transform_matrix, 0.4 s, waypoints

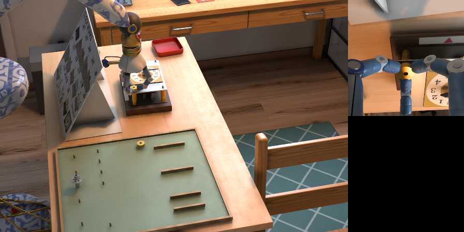R 580 -25 86, 0 0 -100, 55 84 0, 19, tips 0 -18 132, 15 8 132, -14 8 132. Base. Camera 427 -1663 1183, 14 79 -59, 98 -19 -2
matrix: -0.835 0.550 -0.003 0.580 0.550 0.835 0.001 -0.025 0.003 -0.001 -1.000 0.086; gripper: 0.019; thumb: 0.000 -0.018 0.132; index: 0.015 0.008 0.132; middle: -0.014 0.008 0.132
base: 0.000 0.000 0.000

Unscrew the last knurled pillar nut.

matrix: -0.925 -0.381 0.000 0.579 -0.381 0.925 -0.004 -0.025 0.001 -0.003 -1.000 0.086; gripper: 0.004; thumb: 0.000 -0.012 0.128; index: 0.006 0.003 0.126; middle: -0.003 0.002 0.125
